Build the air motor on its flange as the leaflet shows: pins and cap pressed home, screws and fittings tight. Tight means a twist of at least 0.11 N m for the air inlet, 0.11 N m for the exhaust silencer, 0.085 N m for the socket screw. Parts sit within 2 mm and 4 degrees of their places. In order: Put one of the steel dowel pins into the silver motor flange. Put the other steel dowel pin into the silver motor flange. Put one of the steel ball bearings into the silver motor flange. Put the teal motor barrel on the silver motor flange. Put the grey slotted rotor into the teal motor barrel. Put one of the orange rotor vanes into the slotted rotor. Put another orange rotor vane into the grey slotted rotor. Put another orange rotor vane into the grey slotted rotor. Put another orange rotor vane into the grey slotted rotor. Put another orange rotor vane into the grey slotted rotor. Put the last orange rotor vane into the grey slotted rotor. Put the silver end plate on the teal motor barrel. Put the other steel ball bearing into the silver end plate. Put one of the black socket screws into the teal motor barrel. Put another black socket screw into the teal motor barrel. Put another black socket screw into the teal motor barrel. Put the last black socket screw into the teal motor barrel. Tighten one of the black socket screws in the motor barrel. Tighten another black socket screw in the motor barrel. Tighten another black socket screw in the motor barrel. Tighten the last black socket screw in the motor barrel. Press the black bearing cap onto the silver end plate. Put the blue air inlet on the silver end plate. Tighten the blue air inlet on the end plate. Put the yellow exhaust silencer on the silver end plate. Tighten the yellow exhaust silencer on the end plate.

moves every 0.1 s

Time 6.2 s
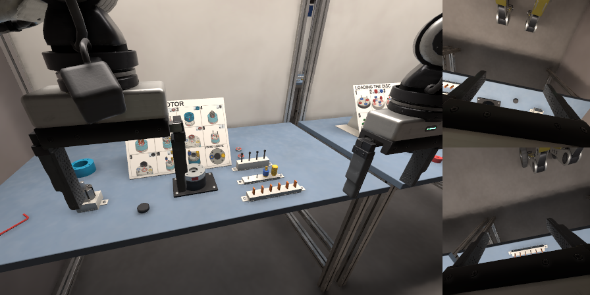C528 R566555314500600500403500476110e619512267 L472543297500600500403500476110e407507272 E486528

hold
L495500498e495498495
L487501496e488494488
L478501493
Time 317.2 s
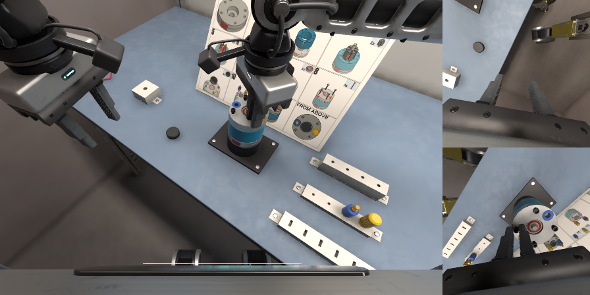C557 R517578317500600500466500594012e588526304 L451566301500600500464500407050e384516275 E500557

hold
R500500500500500500497
hold
hold
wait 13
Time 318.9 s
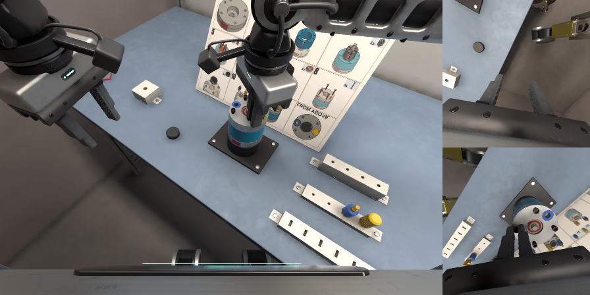C557 R517578317500600500466500594009e588526304 L451566301500600500464500407050e384516275 E500557

R500500500500506500500
R500500500500522500500
R500500500500534500500
R500500500500539500500
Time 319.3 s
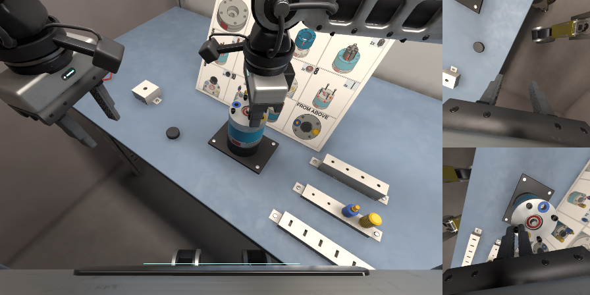C557 R518577316500600499502501600009e588525303 L451565301500600500464500407050e384515275 E500557

R500500500500539500500
R500500500500539500500
R500500500500539500500
R500500500500539500500
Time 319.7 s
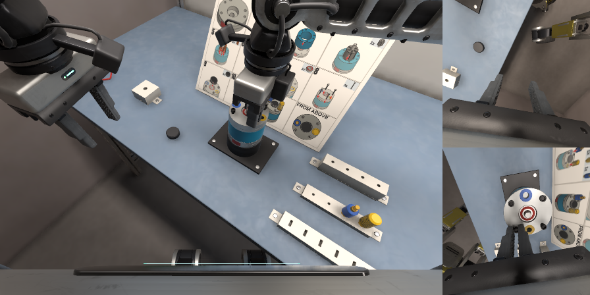C557 R517578316500600499558501582009e588526304 L451566301500600500464500407050e384516275 E500557

R500500500500540500500
R500500500500540500500
R500500500500539500500
R500500500500539500500
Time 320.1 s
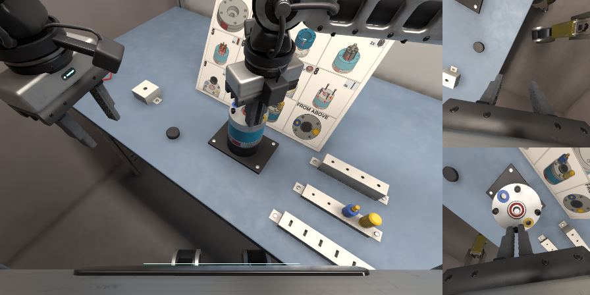C557 R517578316500600500594501534009e588526304 L451566301500600500464500407050e384516275 E500557

R500500500500539500500
R500500500500539500500
R500500500500539500500
R500500500500540500500
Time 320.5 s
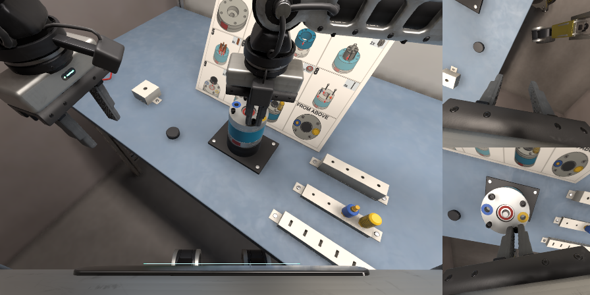C557 R517578316499600500597501476009e589526304 L451566301500600500464500407050e384516275 E500557

R500500500500540499500
R500500500500539499500
R500500500500539500500
R500500500500539500500
